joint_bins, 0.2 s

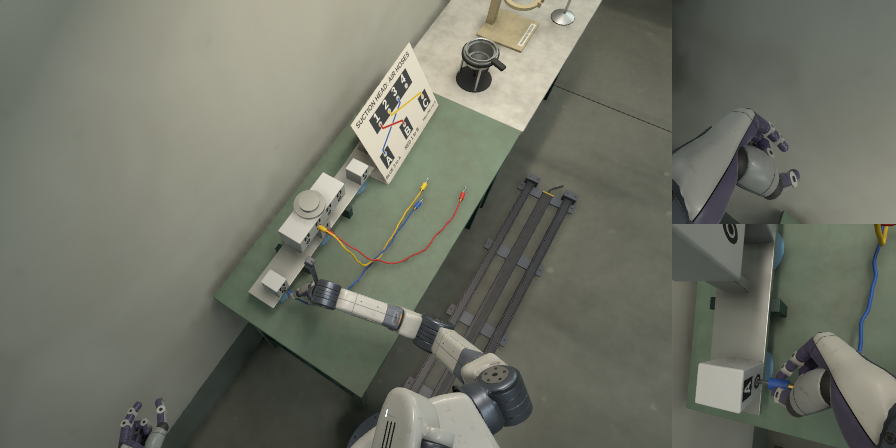R joints 37 2 -45 84 18 -82 138, 608 80 97, 32 76 -56, 29 -65 -71, 2, tips 14 34 124, 16 58 126, 7 45 63, -10 43 56, -22 41 51. L joints -37 71 100 142 70 -90 121, 363 433 568, 89 -30 -33, -31 -95 2, 15, tips 15 -25 124, 15 -68 125, 6 -44 74, -10 -40 66, -21 -39 60. Torso joints 749. Base. Camera 86 80 1549, 42 -14 -90, -44 -89 -7

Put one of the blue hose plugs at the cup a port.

129 127 128 127 128 128 128 0 128 128 128 128 128 128 128 128 128 128 128 128 128 128 128 128 128 128 128 128 128 128 41 128 128 128 128 128 128 128 128 128 128 128 128 128 128 128 128 128 128 128
